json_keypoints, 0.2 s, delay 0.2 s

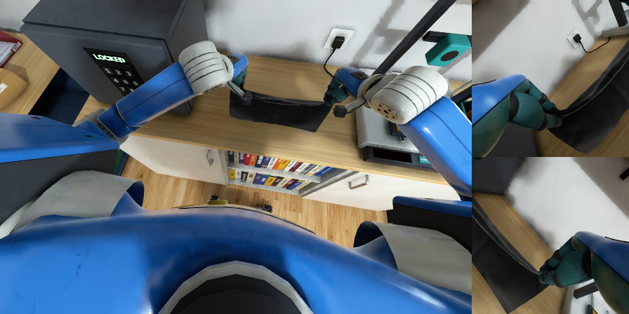R 493 -194 1068, 17 3 -99, 96 20 17, 0, tips 15 38 126, 21 51 126, 4 49 125. L 494 69 1067, 17 -4 -98, -96 21 -18, 0, tips 14 -38 126, 21 -50 126, 5 -51 126. Base. Camera 111 11 1490, 35 6 -93, 17 -99 0
{"right": {"points": [473.0, -198.5, 1185.8, 483.4, -196.5, 1065.8, 502.7, -192.4, 1069.2], "thumb": [14.7, 38.4, 125.6], "index": [21.3, 50.8, 125.8], "middle": [3.8, 49.2, 125.3]}, "left": {"points": [473.2, 74.2, 1185.1, 484.4, 71.5, 1065.2, 503.6, 67.3, 1068.8], "thumb": [14.2, -38.0, 125.7], "index": [20.8, -50.1, 125.6], "middle": [4.7, -50.8, 125.6]}, "base": [0.0, 0.0, 0.000]}

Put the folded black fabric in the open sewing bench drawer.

{"right": {"points": [471.3, -198.1, 1186.3, 481.8, -196.2, 1066.4, 501.1, -192.1, 1069.8], "thumb": [17.0, 57.2, 118.9], "index": [19.8, 38.8, 121.1], "middle": [4.2, 45.3, 123.3]}, "left": {"points": [471.4, 74.6, 1185.9, 482.7, 71.8, 1066.1, 501.9, 67.6, 1069.6], "thumb": [16.9, -56.4, 119.0], "index": [19.7, -38.7, 121.1], "middle": [4.4, -45.9, 123.3]}, "base": [-45.6, -47.5, -0.055]}
